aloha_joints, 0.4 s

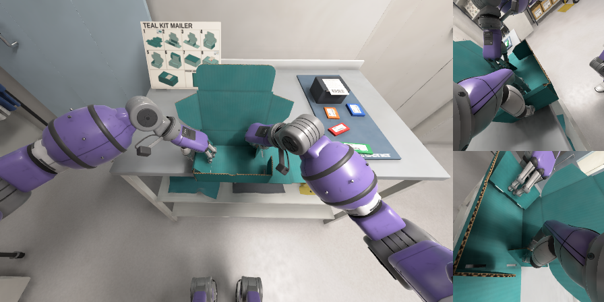R joints 43 30 -32 117 28 -72 -24, 497 -111 873, 36 -24 -90, 52 85 -2, 0, tips 16 39 124, 21 50 125, 5 51 123, -12 52 121. L joints 73 47 -63 106 80 -62 -40, 443 95 870, 7 5 -100, -6 100 5, 35, tips 14 -36 124, 22 -85 128, 4 -87 129, -10 -42 58. Torso joints 451. Base. Head 0 54. Camera 149 0 1326, 58 0 -81, 0 -100 0
[1.265, 0.816, -1.107, 1.852, 1.399, -1.084, -0.694, 0.36, 0.014, -0.036, 0.124, 0.022, -0.085, 0.128, 0.004, -0.087, 0.129, -0.010, -0.042, 0.058, 0.759, 0.528, -0.558, 2.036, 0.496, -1.255, -0.419, 0.00, 0.016, 0.039, 0.124, 0.021, 0.050, 0.125, 0.005, 0.051, 0.123, -0.012, 0.052, 0.121, 0.451, 0.000, 0.000, 0.000, 0.001, 0.951]

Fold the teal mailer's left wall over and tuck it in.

[1.251, 0.808, -1.114, 1.825, 1.396, -1.074, -0.713, 0.19, 0.015, -0.037, 0.123, 0.022, -0.078, 0.126, 0.004, -0.085, 0.129, -0.010, -0.041, 0.059, 0.762, 0.528, -0.558, 2.022, 0.499, -1.250, -0.424, 0.00, 0.021, 0.075, 0.105, 0.018, 0.024, 0.112, 0.005, 0.040, 0.117, -0.011, 0.047, 0.119, 0.450, 0.000, 0.000, 0.000, 0.003, 0.950]
